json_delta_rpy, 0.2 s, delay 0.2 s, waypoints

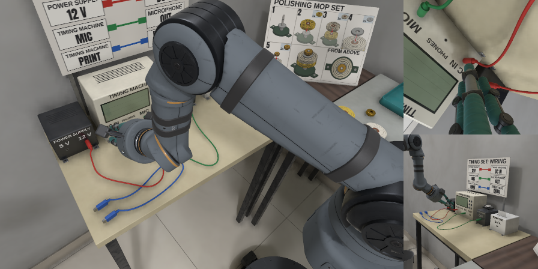R 647 302 72, 82 10 -57, -57 -7 -82, 22. Camera 138 429 633, 50 -44 -75, -59 -80 7

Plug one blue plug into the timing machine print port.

{"arm": {"position": {"x": -19.0, "y": 7.9, "z": 10.0}, "rotation": {"roll": -0.2, "pitch": 0.3, "yaw": 11.1}, "grip": 0.20}}
